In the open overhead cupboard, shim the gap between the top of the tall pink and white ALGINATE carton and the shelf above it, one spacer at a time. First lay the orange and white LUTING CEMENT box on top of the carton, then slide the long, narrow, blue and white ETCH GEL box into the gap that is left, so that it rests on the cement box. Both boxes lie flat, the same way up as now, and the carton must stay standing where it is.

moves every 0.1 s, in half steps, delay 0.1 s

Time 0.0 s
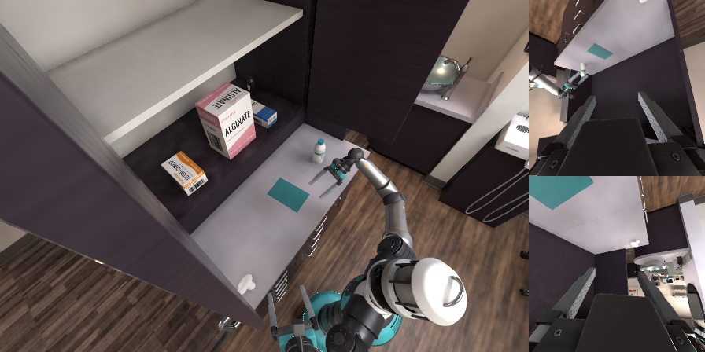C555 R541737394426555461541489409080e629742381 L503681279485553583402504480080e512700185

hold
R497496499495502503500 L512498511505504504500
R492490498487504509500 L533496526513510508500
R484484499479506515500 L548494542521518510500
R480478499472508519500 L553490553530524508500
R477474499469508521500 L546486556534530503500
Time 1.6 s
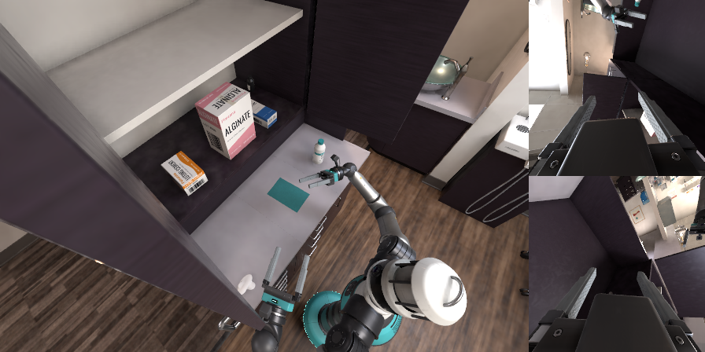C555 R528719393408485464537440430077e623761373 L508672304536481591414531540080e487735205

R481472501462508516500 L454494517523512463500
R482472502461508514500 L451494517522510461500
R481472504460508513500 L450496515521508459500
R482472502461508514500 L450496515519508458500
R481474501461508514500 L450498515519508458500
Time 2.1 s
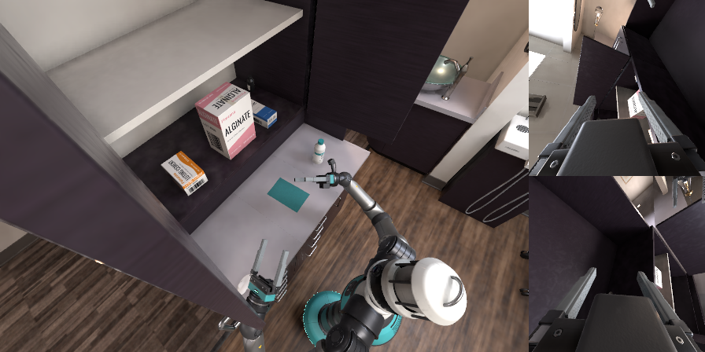C555 R522711394409462480542423452077e621769368 L495671309531450581434550556080e487752218

R481474501460506513500 L450498515519506458500
R484472501460506513500 L450498515518504456500
R484474501460506513500 L451498514518504456500
R484476501460504513497 L452500516517504457500
R483474504459504511507 L452502516516504455500
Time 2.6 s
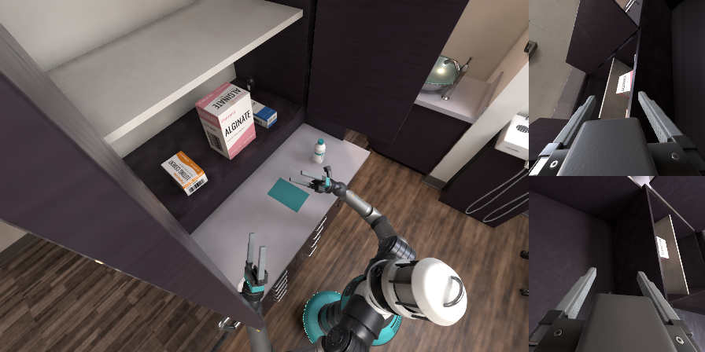C555 R518704394415448502550416479077e619772365 L481670313510429569460561569080e490764229

R485474503459504511500 L454504514516504455500
R487474502461504510500 L459504514514502457500
R484476501459502511500 L459504514513502455500
R485478503459502511500 L460504513513504455500
R487478502459502511503 L463504513513504455500
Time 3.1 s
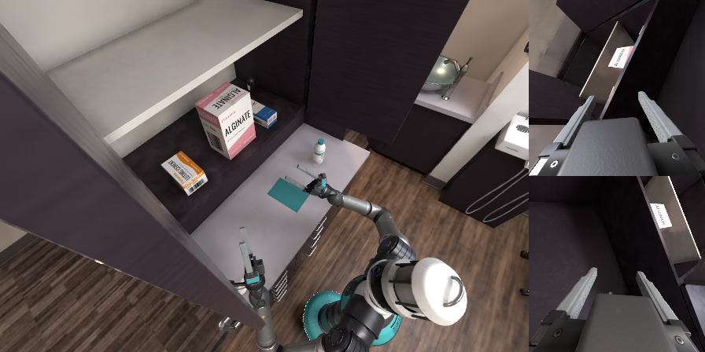C555 R513698394421444525559420510074e620764372 L470671317481422560489562578080e492769236

R488478501460502508500 L466504514510504454500
R487478499460500508495 L467506513510504454500
R487478499460500508500 L469508511509504453500
R487480499460500508500e449488513 L472508512507504454500
R489480498460498508500 L474506511507506454500
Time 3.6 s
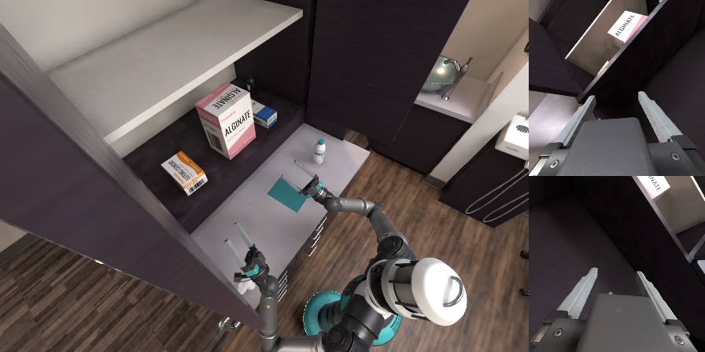C555 R510692394426451545566435537072e611759377 L461673321451432554517553583080e490767244

R489478498460498508500 L478508510507506454500
R491480497460498508500 L482508510504508453500
R491480497458496507500 L485508510504508453500
R491480494458496507503 L488508508504508453500
R494480492458496507500 L494508509502510453500
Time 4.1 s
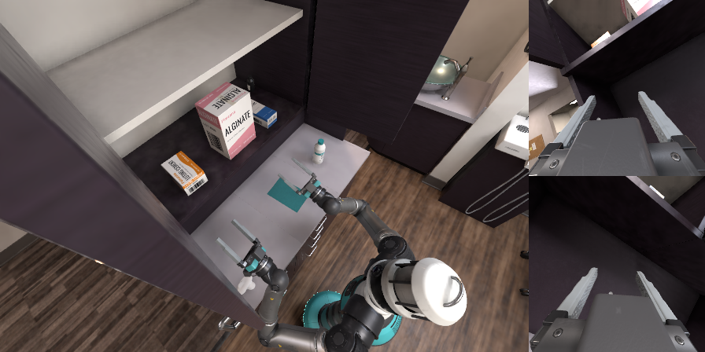C555 R507686393427465559569459560073e595756379 L456676323430455555542536583080e487762256

R497482492459496504495 L496508508502512453500
R499480491458494502500 L499508506503512454500
R502482489458494502500 L503508505501514456500
R507482488460494501500 L507506503501516456500
R513484487464496498500 L510504500500514461500
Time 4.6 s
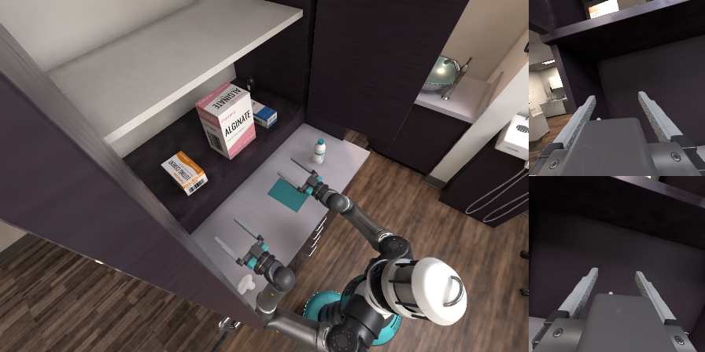C555 R507681391425487565566487574070e577748378 L456677325424485563562513577080e485752270

R515488487472496498500 L511502502500512468500
R512494492483498497503 L508502502498508479500
L503500501499504491500
R500500500497500499495
R500500500
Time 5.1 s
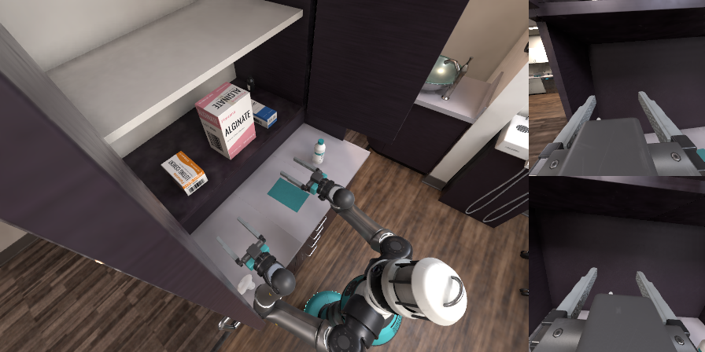C555 R509679388423500564564500577072e569740377 L458678325428501569569500572080e484743277

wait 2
R500498500
R500494500e505492504 L500494500e499494498
R500484500e505482504 L500484500e499484498
R501472502e504472502 L502472499e500472500
R500462500e500462500 L500462500e500462500
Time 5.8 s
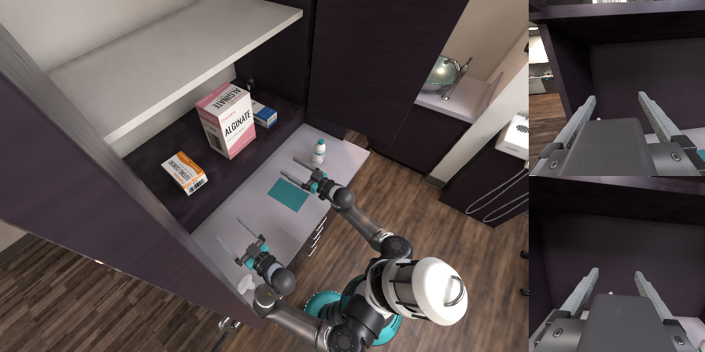C555 R509677388423500564564500577068e569738377 L458676325428500569569500572080e484741277

R500452500e498454501 L500452500e498454501
R500448500e496448501 L500448500e498448504
R500456500e498456501 L500456500e499456503
R500462500e500462500 L500462500e500462500
R500462500e500462500 L500460500e500462500
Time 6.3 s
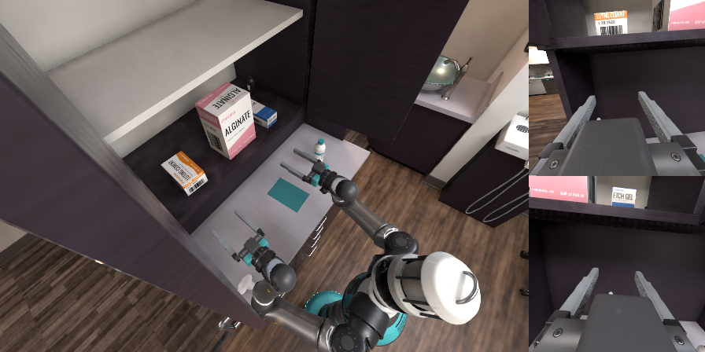C555 R509665388423500564564500577068e569726377 L458664325428500569569500572080e484729277

R500460500e500462500 L500460500e500462500
R500462500e502464499 L500462500e502464499
R500458500e500458500 L500458500e500458500
R500458500e500458500 L500458500e500458500
R500458500e500460500 L500460500e500460500
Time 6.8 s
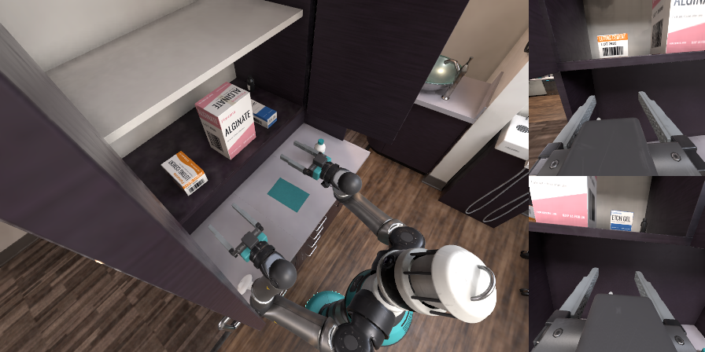C555 R509655388423500564564500577068e569715377 L458653325428500569569500572080e484718277

R500458500e500460500 L500458500e500460500
R500458500e500458500 L500458500e500458500
R500462500e503462501 L500460500e499462498
R500460500e503460501 L500460500e499460498
R500458500e500460500 L500460500e500460500
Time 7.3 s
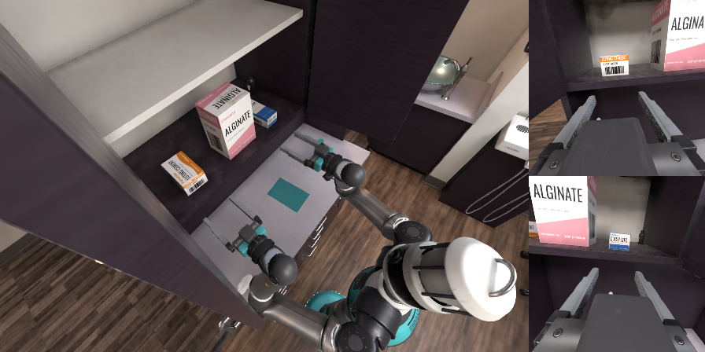C555 R509643388423500564564500577068e569704377 L458642325428500569569500572080e484707277

R500458500e500460500 L502460499e500460500
R500460500e500460500 L500458500e500460500
R500464500e503464501 L500462500e502464499
R500472500e507472500 L500472500e502472496
R500482500 L500482500e501484494
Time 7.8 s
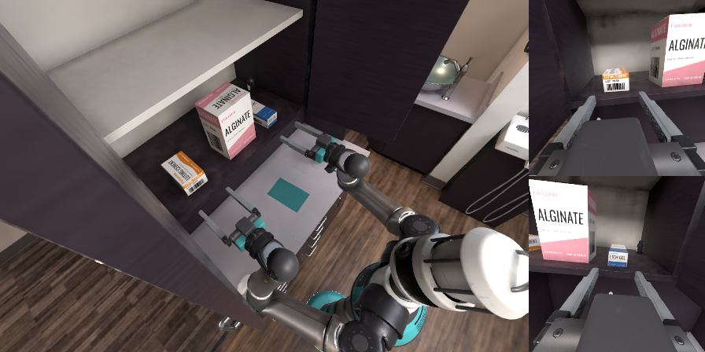C555 R509633388423500564564500577068e569693377 L458631325428500569569500572080e484696277

Le499494496
hold
hold
hold
hold
L486500512
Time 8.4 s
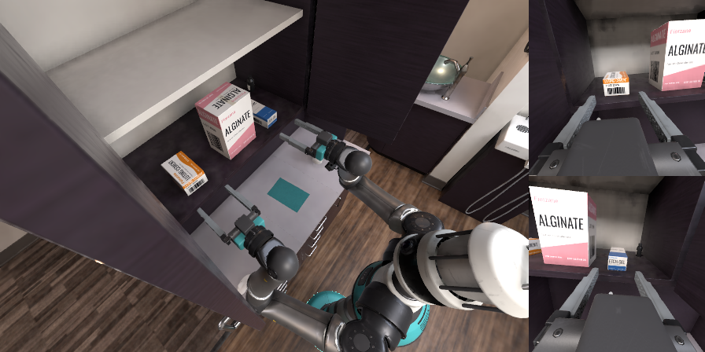C555 R509631389423500564564500577068e569691377 L458629325428500569569500572080e484694276

L470502528498500501500
L458506541
L452506547498502504500
L454508546
L459508540
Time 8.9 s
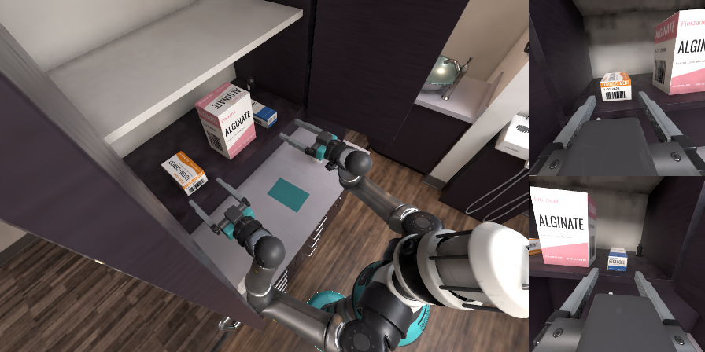C555 R509631389423500564564500577068e569691377 L450630333428500570570502572080e484696277

L463504538
L463500538
L463500538
L464500537
L467500533
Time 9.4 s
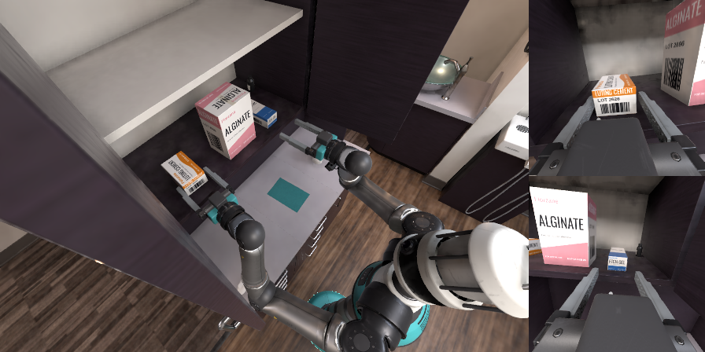C555 R509630388423500564564500577068e569691377 L439631343428500570570502572080e485695279

L472500526
L484500516
hold
L500500500
L500500500500500500491
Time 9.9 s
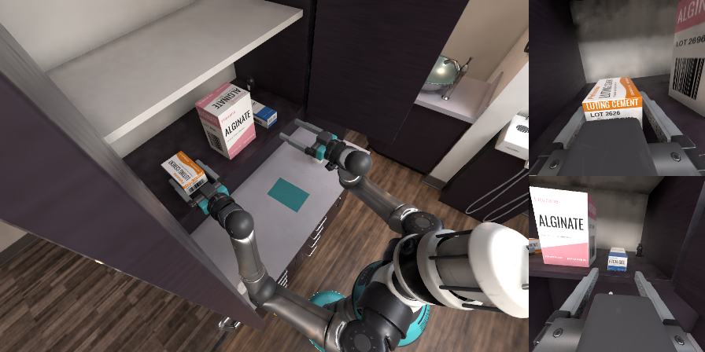C555 R509630388423500564564500577068e569691377 L433631349428500570570502572080e485693281

hold
hold
L500500500500500500491
hold
hold
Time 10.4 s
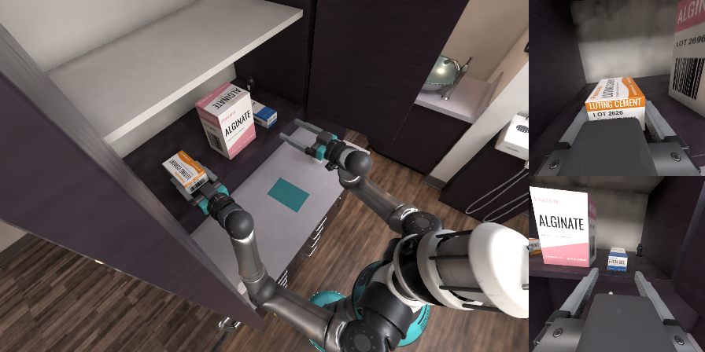C555 R509630388423500564564500577068e569691377 L433631349428500570570502572069e485693281

hold
L500500500500500500491
hold
hold
L500480500
L503456501
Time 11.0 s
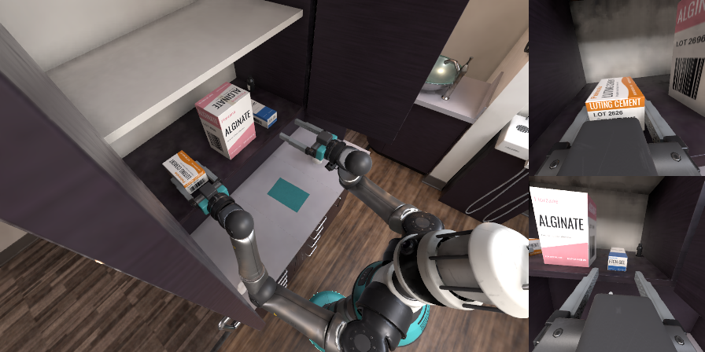C555 R509630388423500564564500577068e569691377 L433631349428500570570502572069e485693281

L509426506
L515408511500498500500
L520398515500496500500
L521398517
L520398515500498500500
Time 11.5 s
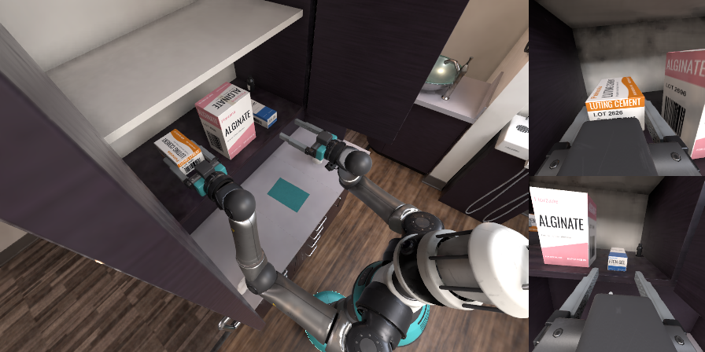C555 R509630388423500564564500577068e569691377 L436609352427501568568502573069e485675286

L521402517500496500500
L530408526501496502500
L538420537
L547448550499498503500
L552478559
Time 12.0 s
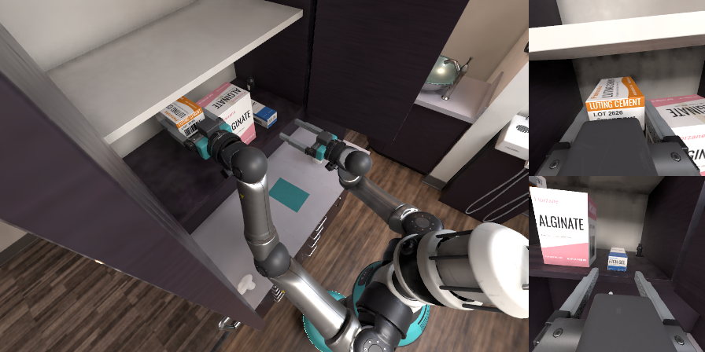C555 R509630388424500564564500576068e569691377 L443585359425500566566502575069e494649292

R500500500 L557496565500498500500
L557504565
L560506566
L556508564501500502500
L548506552
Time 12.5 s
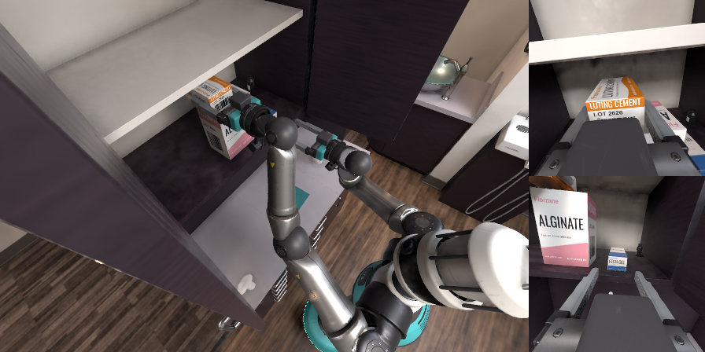C555 R509630388423500564564500577068e569691377 L458585376424500565565502576069e507642300

L534506540
L518502519500500500500
L505500504
L500500500
hold
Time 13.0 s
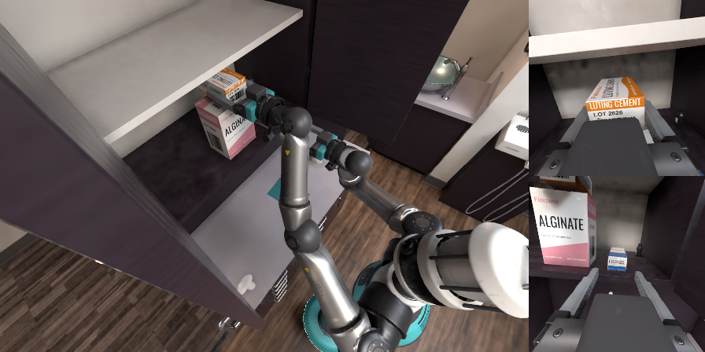C555 R509630388423500564564500577068e569691377 L464586383424500565565502576069e514640303

hold
L498506494500498500500
L497514488
L495516489
L495514493
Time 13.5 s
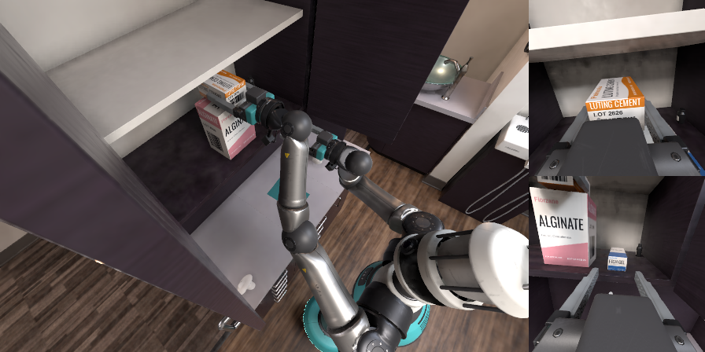C555 R509630388423500564564500577068e569691377 L464588381423500564564502577069e512642303

hold
L499506498497500499514
hold
hold
hold
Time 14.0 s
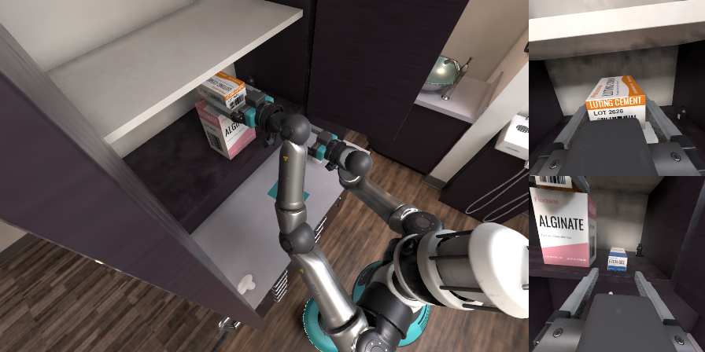C555 R509630388423500564564500577068e569691377 L464589381424500564564502576080e510644303

hold
hold
hold
L514500488501500502500
L529500475502500503500
L544498462505498504500e482524498
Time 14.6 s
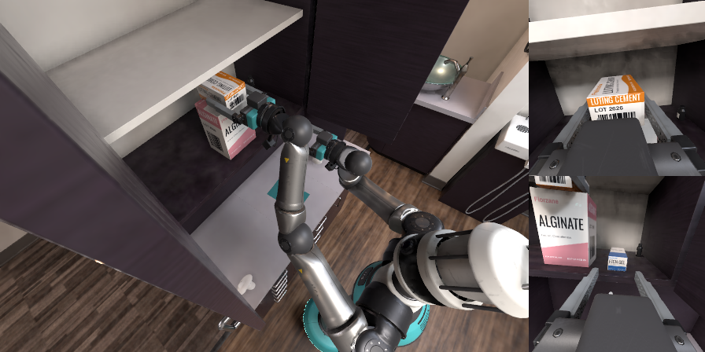C555 R509630389423500564564500577068e569691377 L466589379424499565565503576080e510645303

R498500501 L553496457505498504500e479516490
R488500511 L556498454502500503500e482512491
R474500525 L554500451502500503500
R463502538500498500500 L536508444505500504500
R456504542 L512518436505500504500
